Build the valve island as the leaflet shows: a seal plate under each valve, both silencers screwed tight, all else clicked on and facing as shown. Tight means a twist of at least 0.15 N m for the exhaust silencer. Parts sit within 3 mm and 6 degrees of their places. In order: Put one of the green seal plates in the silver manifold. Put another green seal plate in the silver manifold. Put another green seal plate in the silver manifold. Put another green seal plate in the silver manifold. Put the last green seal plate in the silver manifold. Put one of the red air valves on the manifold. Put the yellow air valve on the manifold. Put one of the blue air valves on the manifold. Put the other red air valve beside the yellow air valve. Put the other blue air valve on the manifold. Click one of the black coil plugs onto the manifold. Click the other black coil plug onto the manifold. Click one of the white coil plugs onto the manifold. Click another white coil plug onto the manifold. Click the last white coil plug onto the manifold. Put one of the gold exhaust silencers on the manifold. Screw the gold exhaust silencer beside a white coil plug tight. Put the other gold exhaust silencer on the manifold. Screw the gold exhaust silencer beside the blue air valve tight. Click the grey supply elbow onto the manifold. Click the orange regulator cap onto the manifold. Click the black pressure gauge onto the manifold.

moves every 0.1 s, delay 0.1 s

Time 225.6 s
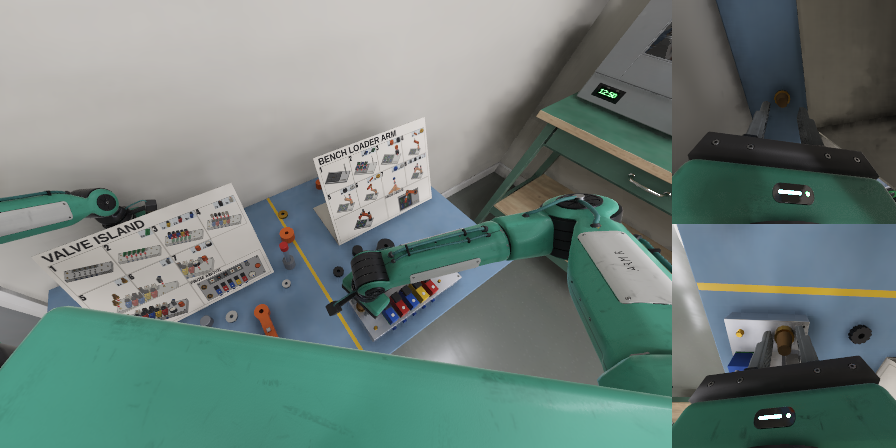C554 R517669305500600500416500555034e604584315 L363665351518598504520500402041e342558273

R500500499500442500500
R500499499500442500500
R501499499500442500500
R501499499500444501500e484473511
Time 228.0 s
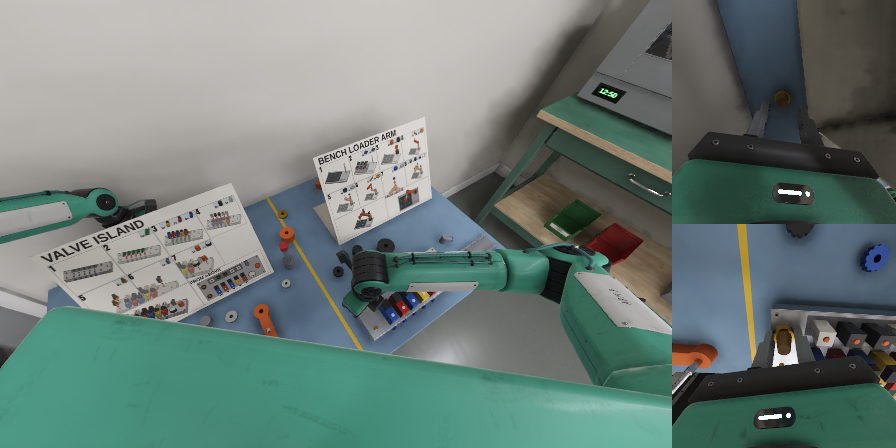C554 R517669305500600500583500555028e609609298 L363665351518598504520500402041e342558272

R500500498500558500500
R500500498500559500500
R500500498500559501500e495526477
R499500498500558501500
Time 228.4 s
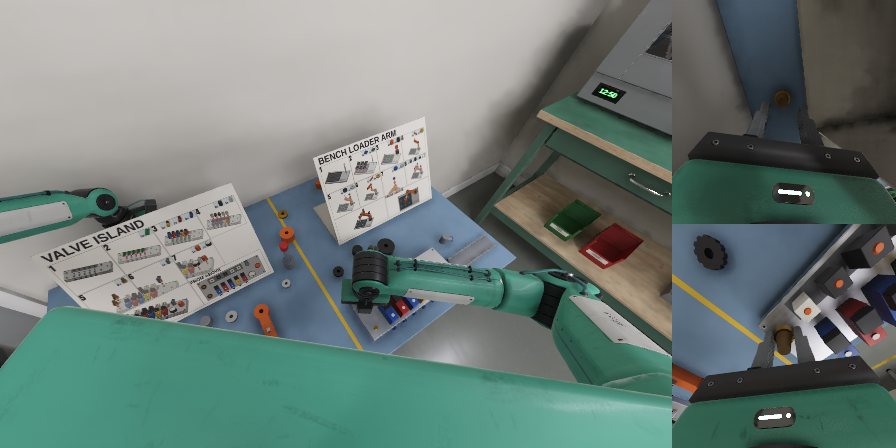C554 R517669305501600500596499473028e608620289 L363665351518598504520500402041e342558272

R499500498500558501500
R499500498500557501500e490524475
R499500498500550500500
R500500498500540500500
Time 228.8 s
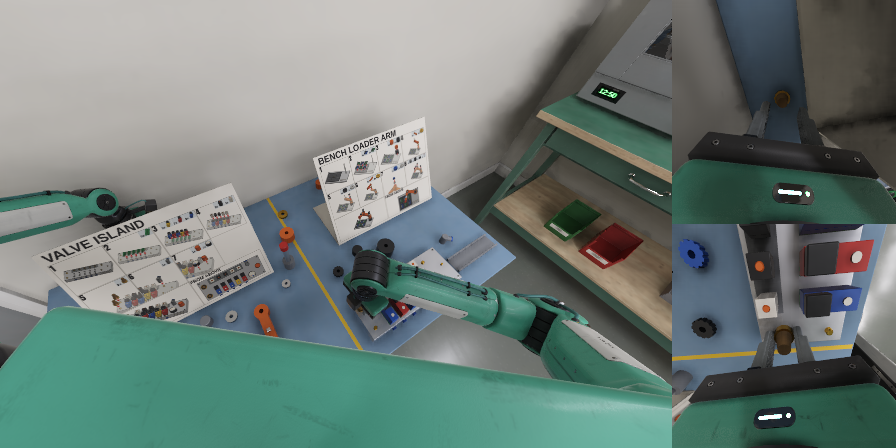C553 R517670305501600500547499412028e604630279 L363665351518598504520500402041e342558273

R500500499500523501500
R500500499500508501500
hold
hold
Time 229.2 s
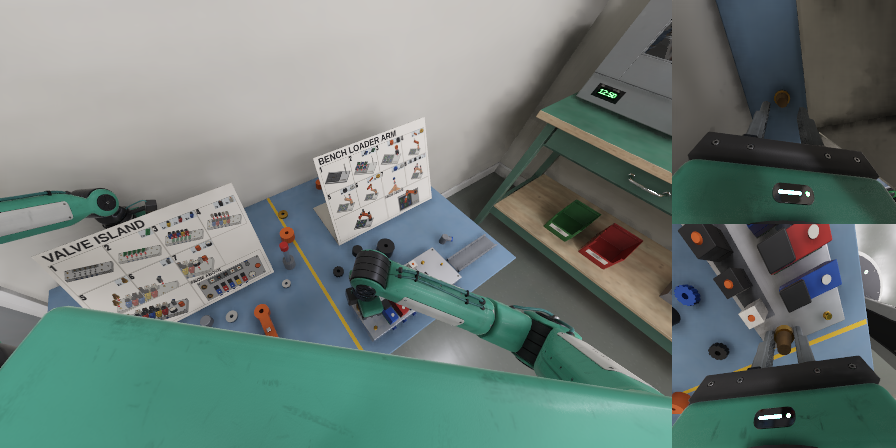C553 R517670306500600500527500404028e603633276 L363665351518598504520500402041e342558273

R499500498500485500515
R499500498500467500506e507486517
R500499499500453501500
R501499499500446501500e511475526
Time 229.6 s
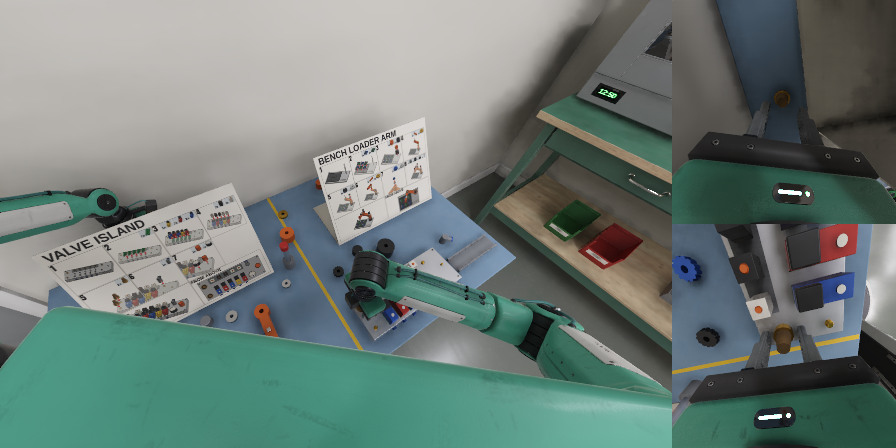C553 R517670305500600500564500423034e606628282 L363665351518598504520500402041e343558273

R501499499500443501500
R502499499500443500500
R501499499500442500500e505473524
R501499499500442500500
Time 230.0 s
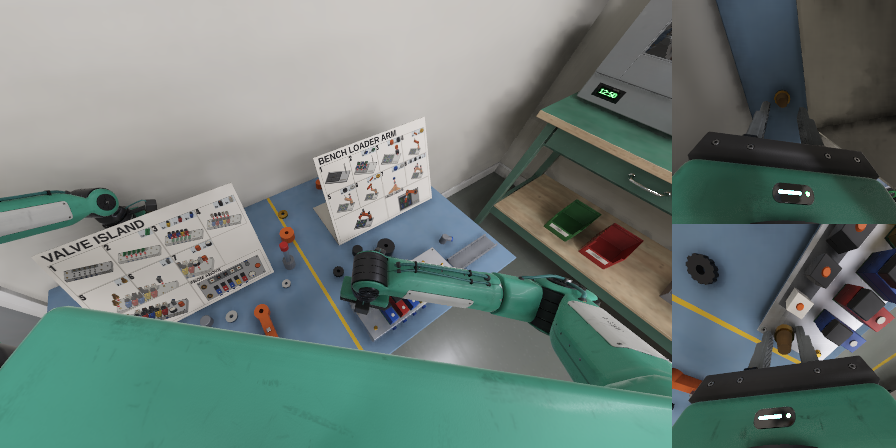C553 R517670305500600500600500497034e609617292 L363665351518598504520500402041e342558273

R501499500500442500500
R501499499500442500500e500474522
R500499499500442500500
R500499499499443500500
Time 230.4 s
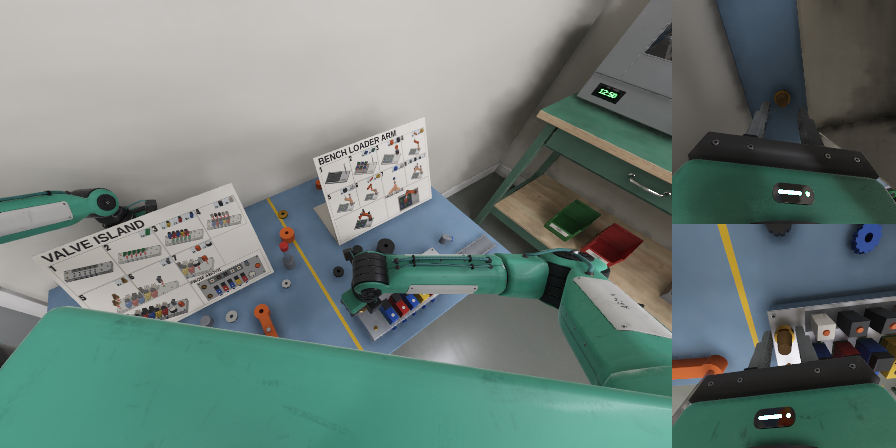C554 R517669305500600501567499574034e609606301 L363665351518598504520500402041e342558273

R501499499499443500500
R501499499500442500500e496472519
R501499499500442500500
R501499499500442500500
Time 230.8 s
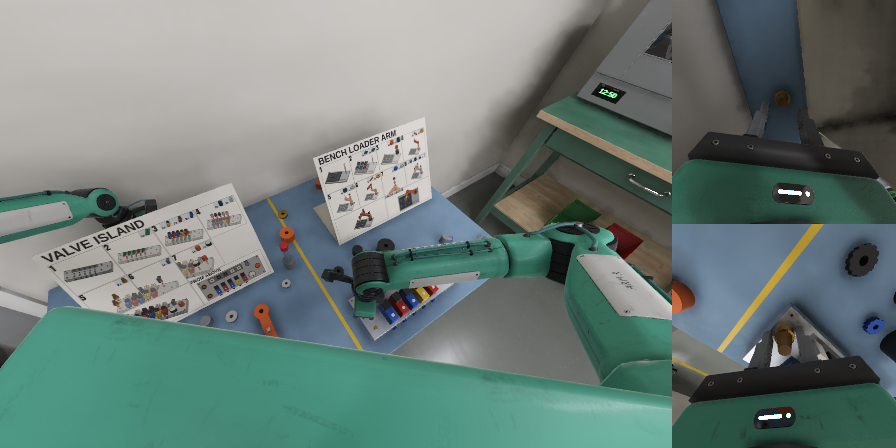C554 R517670305500600500488500599034e607595309 L363665351518598504520500402041e342558273

R501499499500442500500
R500499499500442500500e492473516
R500499499500442500500
R501499499500443500500
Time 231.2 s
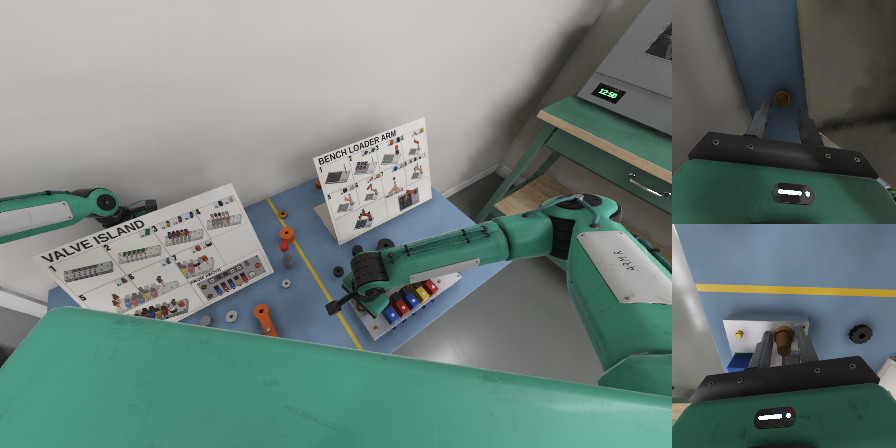C554 R517670305500600500417500555034e604584315 L363665351518598504520500402041e342558272

R501499499500443500500
R501499499500442501500e486472513
R500499499500442500500
R500499499500443500500
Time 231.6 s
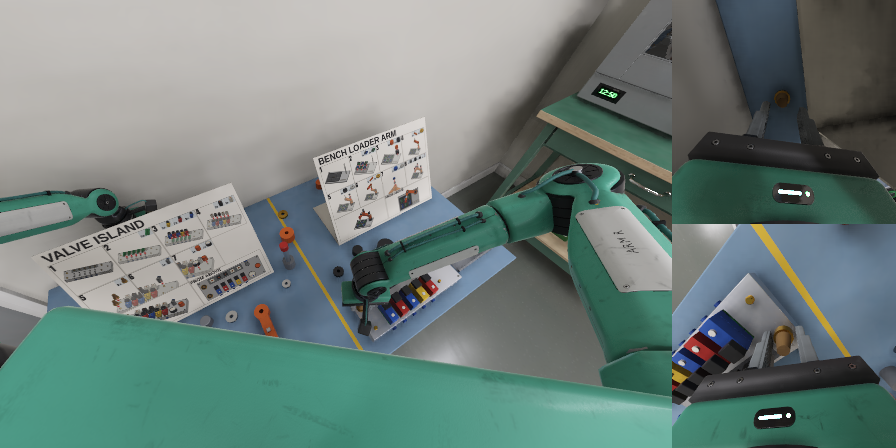C554 R517669305500600500404500474034e598572321 L363665351518598504520500402041e342558272

R500499499500450500500
R501499499500463500483
R501499499500493500500
R500500498499523501500
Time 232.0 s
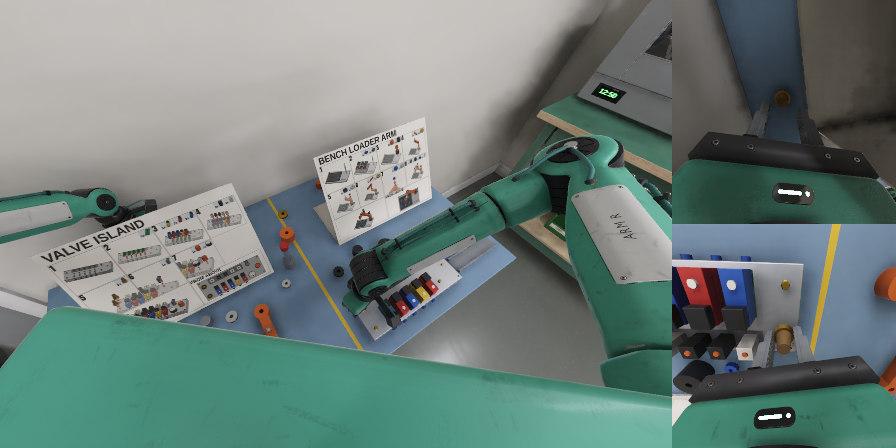C554 R517669305500600500427500432028e594566323 L363665351518598504520500402041e342558272

R501500498499544501500
R501500498500555500500
R500500497500559500500
R500499497500559500500
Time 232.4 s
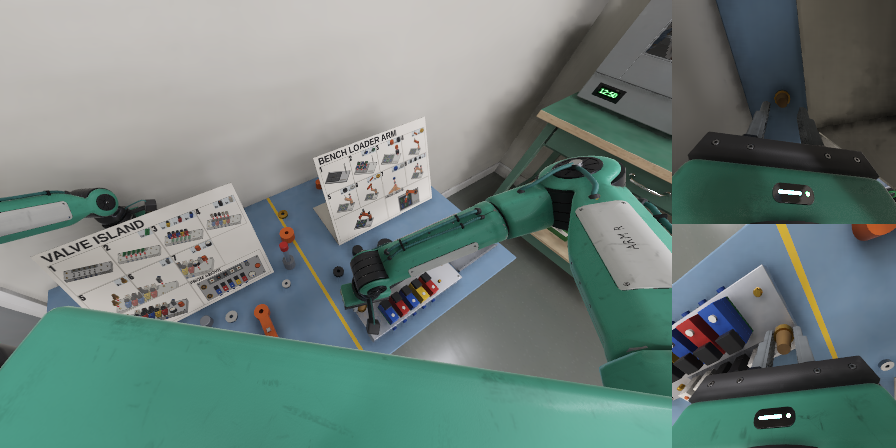C554 R517669306500600500400500497028e600576319 L363665351518598504520500402041e342558272

R500499497500559500500
R499499497500560501500e510526487
R499499497500560501500
R499499497499559501500
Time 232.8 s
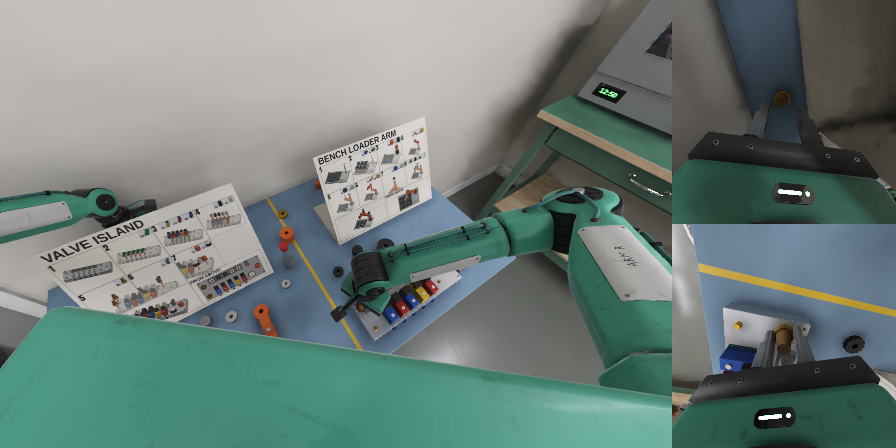C554 R517669305500600501433500574028e605586313 L363665350518598504520500402041e342558272

R499499497499559501500
R499499497500560501500
R499499498500560501500e505526483
R499499498500559501500
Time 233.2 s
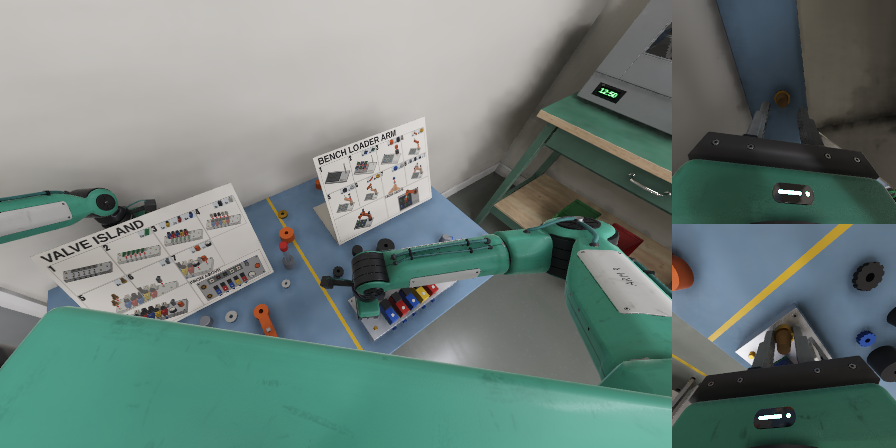C554 R517670305501600500512500599028e608598306 L363665351518598504520500402041e342558272

R499499498500559501500
R498499499500560501500
R498499499500560501500e500525481
R499499499500560501500
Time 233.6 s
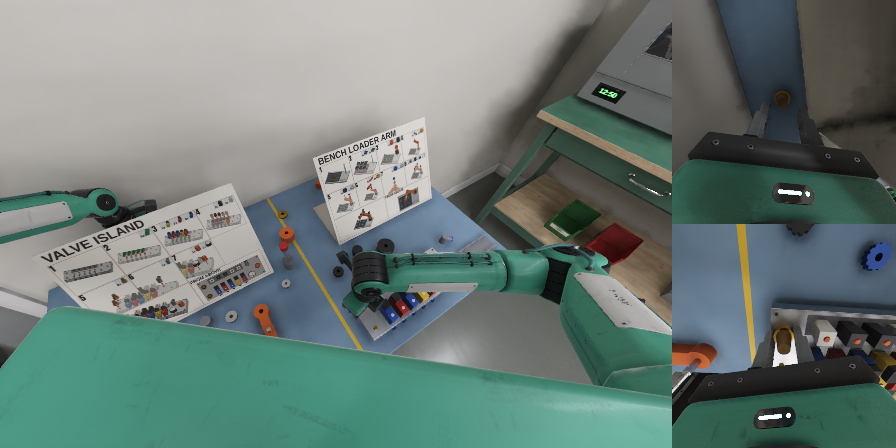C554 R517670305501600500583500556027e609609298 L363665351518598504520500402041e342558272

R499499499501559501500
R499499499501559501500
R499499500500560501500e495526478
R499499500500560501500
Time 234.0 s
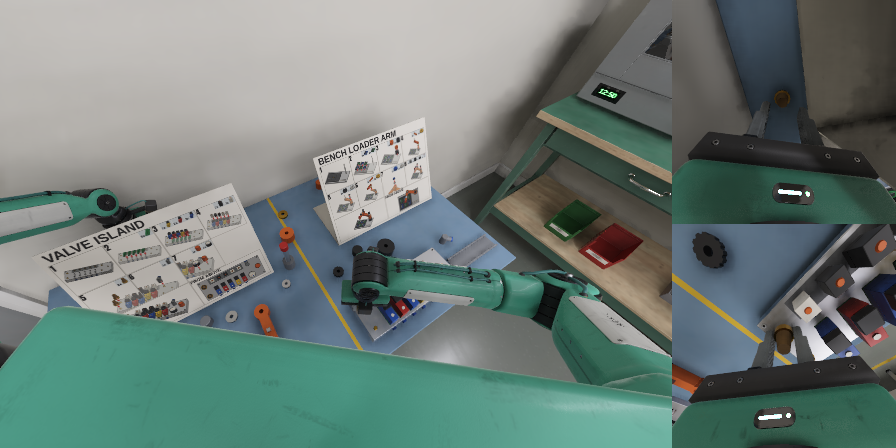C553 R517670305500600500596499473027e608620289 L363665351518598504520500402041e342558273

R500499499500559500500
R500499499500558500500e490525475
R500499499500552500500
R500499499500542500500
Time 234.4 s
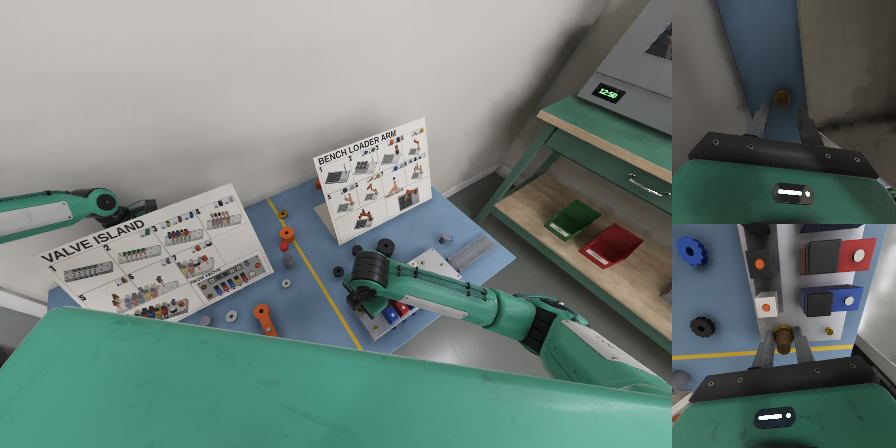C554 R517670305500600499547499412027e604630279 L363665351518598504520500402041e342558273

R500499499500525500500
hold
hold
hold
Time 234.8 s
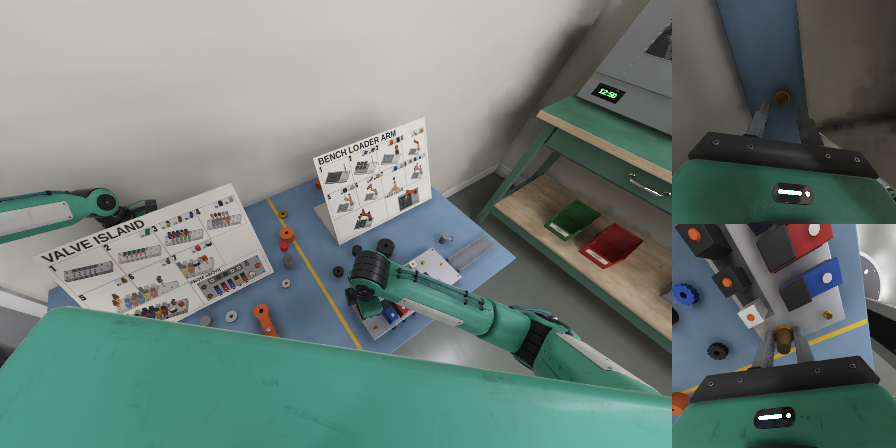C553 R516670305500600499528499404027e602633276 L363665351518598504520500402041e342558273

R501499499500500500500
hold
hold
hold
R501499499500500500500
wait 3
R501499499500488500514
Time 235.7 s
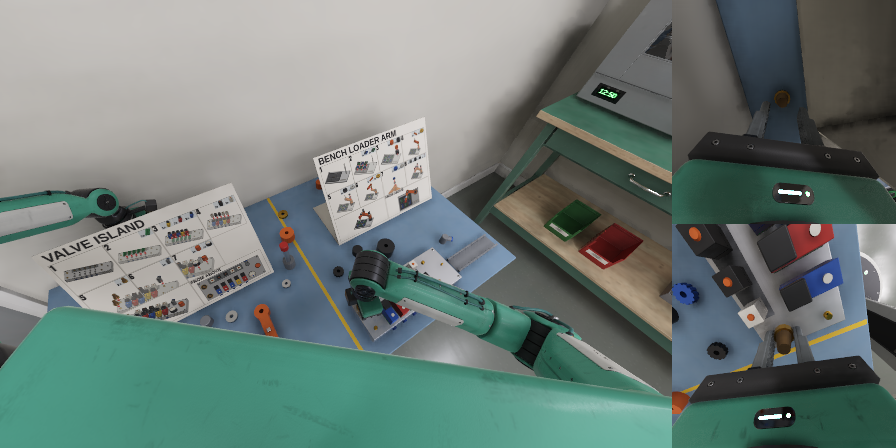C553 R517670305500600499528499404027e603633276 L363665351518598504520500402041e342558273

R500499498500472500507
R500499498500459500500
R501500499500452501500e510477524
R502499499500448501500
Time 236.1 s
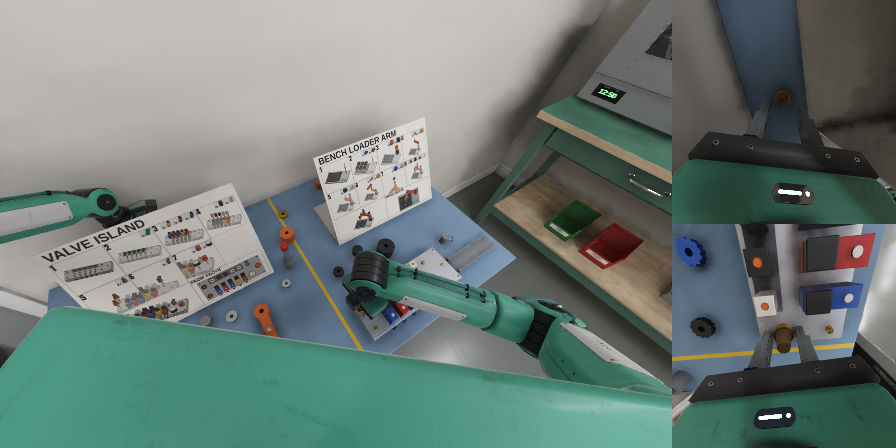C553 R517670305500600500574500433034e606627283 L363665351518598504520500402041e342558273

R502499499500447500500
R501499499500448500500
R500499499500448500500e504475523
R500499499500448500500
